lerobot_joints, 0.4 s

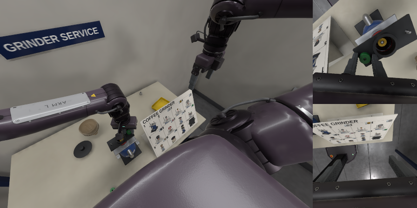R joints 28 141 -16 126 -77 47 112, 283 -427 464, 0 0 -100, 0 -100 0, 110. L joints 99 -3 -108 90 -71 9 145, 400 -83 215, 0 0 -100, 62 79 0, 31. Torso joints 804. Base. Camera 115 -50 750, 50 -39 -77, -62 -79 0
{"right_j1.pos": 28.1, "right_j2.pos": 140.8, "right_j3.pos": -15.8, "right_j4.pos": 126.1, "right_j5.pos": -76.5, "right_j6.pos": 46.9, "right_j7.pos": 111.8, "right_grip.pos": 100, "left_j1.pos": 99.4, "left_j2.pos": -2.9, "left_j3.pos": -108.3, "left_j4.pos": 90.4, "left_j5.pos": -71.1, "left_j6.pos": 9.1, "left_j7.pos": 145.1, "left_grip.pos": 29, "t1.pos": 804.1, "forward.pos": 0.0, "left.pos": 0.0, "turn_left.pos": 0.0}

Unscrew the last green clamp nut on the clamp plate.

{"right_j1.pos": 28.2, "right_j2.pos": 140.8, "right_j3.pos": -15.7, "right_j4.pos": 126.2, "right_j5.pos": -76.5, "right_j6.pos": 46.9, "right_j7.pos": 111.8, "right_grip.pos": 100, "left_j1.pos": 100.1, "left_j2.pos": -3.2, "left_j3.pos": -109.0, "left_j4.pos": 90.5, "left_j5.pos": -70.4, "left_j6.pos": 9.8, "left_j7.pos": 139.1, "left_grip.pos": 36, "t1.pos": 804.2, "forward.pos": 0.1, "left.pos": -0.1, "turn_left.pos": 0.0}
